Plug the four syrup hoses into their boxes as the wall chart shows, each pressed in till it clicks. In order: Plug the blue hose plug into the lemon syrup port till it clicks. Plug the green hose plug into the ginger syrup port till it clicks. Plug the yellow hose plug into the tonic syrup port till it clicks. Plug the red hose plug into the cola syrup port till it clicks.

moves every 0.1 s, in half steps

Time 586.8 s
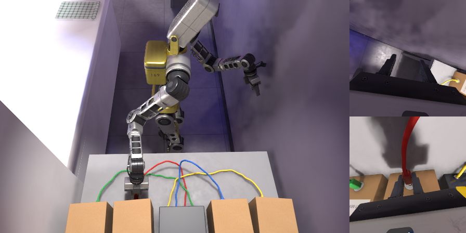C557 R455807327491588454599514508021e451772422 L620776474540588475516467407059e559773527

R501500482
R503500478
R502498472
R502498470
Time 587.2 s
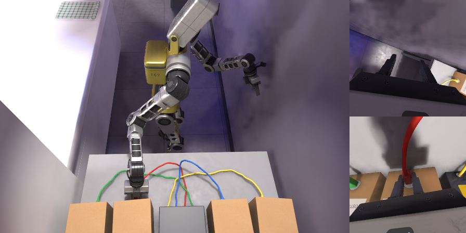C557 R455807324491589455599514508021e452771419 L620776474540588475516466407059e559773527

R502498470
R502498472
hold
hold
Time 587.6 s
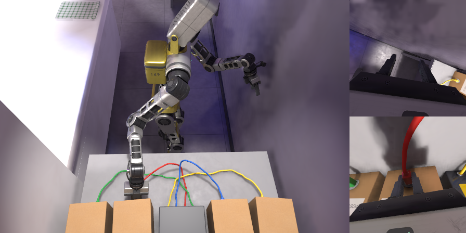C557 R455807323491589456599514509021e452771417 L620776474540588475516466407059e559773527

R501498490
R500498502
R500498504
hold
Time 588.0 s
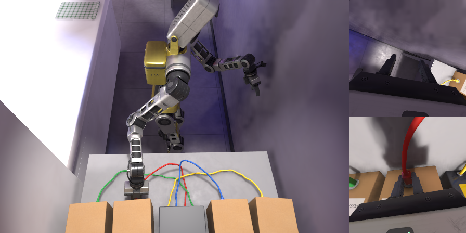C557 R455807323491589454599514508021e452772418 L620776473540588475516467407059e559773527

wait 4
R500500502
hold
hold
hold
R500500500
hold
hold
hold
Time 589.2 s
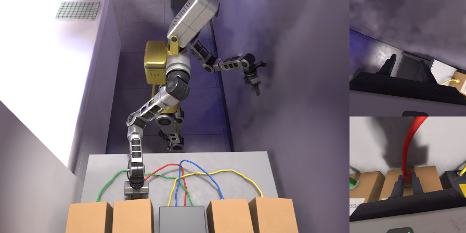C557 R455807323491588454599514508021e452772418 L620776474540588475516467407059e559773527

R500500500500500500540
R500500500500500500540
R500500500500500500540
R500500500500500500519
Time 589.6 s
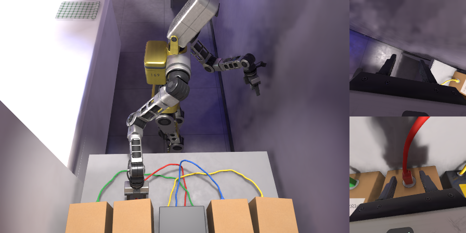C557 R455807323491588454599514508061e452772418 L620776474540588475516467407059e559773527

hold
hold
R500494504
R501476516
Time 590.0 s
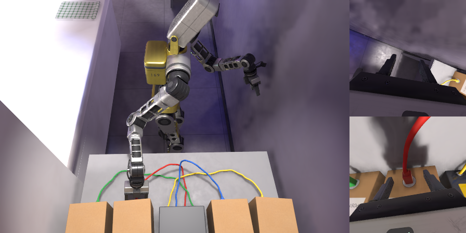C557 R455806323491588454599514508080e452771419 L620776473540588475516467407059e559773527

R502454532
R499438548
R496430558
R490428568e491496544
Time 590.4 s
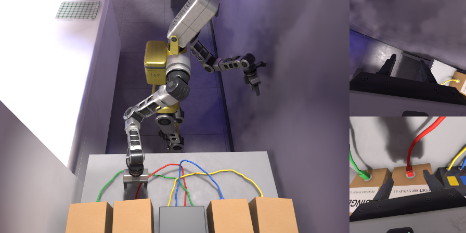C557 R455792334491588454599515508080e448768425 L620776474540588475516467407059e559773527

R485432573e499504546
R483442573e495498550
R484452567
R487464553
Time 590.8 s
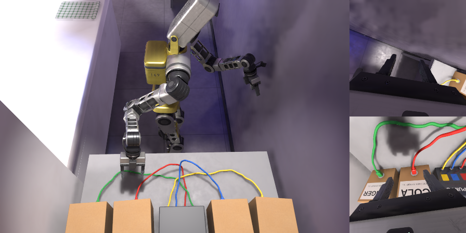C557 R452780349491588454599515508080e447768435 L620776474540588475516467407059e559773527

R490476537
R495488518500500500500
R498496506
hold
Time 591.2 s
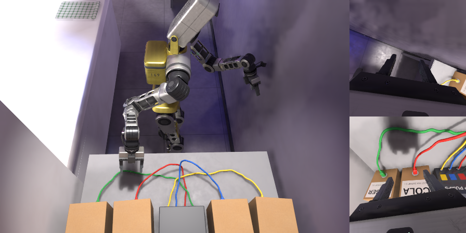C557 R451778353491588454599515508080e446766439 L620776474540588475516467407059e559773527

hold
hold
hold
hold
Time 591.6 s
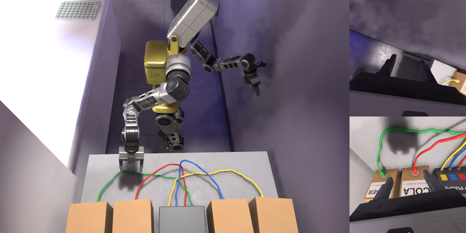C557 R451778353491588454599515508080e446766439 L620776474540588475516467407059e559773527

hold
hold
hold
hold
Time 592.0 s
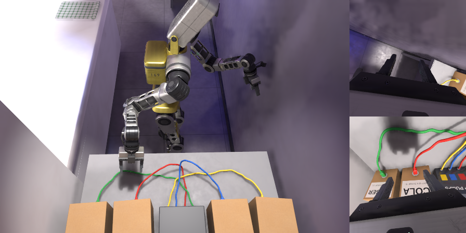C557 R451778353491588454599515508080e446766439 L620776474540588475516467407059e559773527

done
